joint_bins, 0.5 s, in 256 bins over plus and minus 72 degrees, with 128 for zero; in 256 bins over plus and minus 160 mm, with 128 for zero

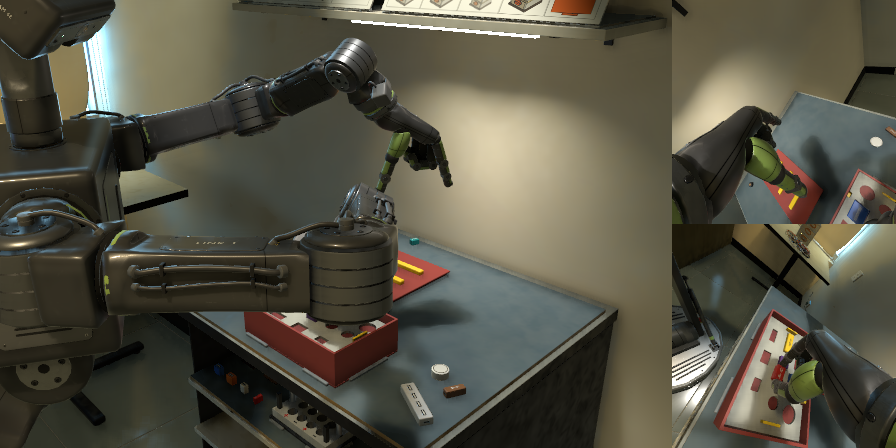R joints 91 21 -100 95 117 -54 -51, 393 47 100, 1 -1 -100, -39 92 -1, 11, tips 15 28 124, 15 64 125, 7 45 63, -10 42 57, -22 41 51. L joints 93 26 -70 91 60 -94 58, 567 88 281, 0 0 -100, -100 0 0, 72, tips 15 12 123, 15 -106 124, 6 -43 75, -10 -40 66, -21 -39 60. Torso joints 385. Base. Camera 202 -884 640, 21 90 -38, 97 -24 -2

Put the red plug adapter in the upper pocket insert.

125 122 125 130 127 131 125 0 128 128 128 128 128 128 128 128 127 128 128 128 128 128 128 129 128 128 127 128 128 128 189 128 128 128 128 128 128 128 128 128 128 128 128 128 128 128 125 128 128 128
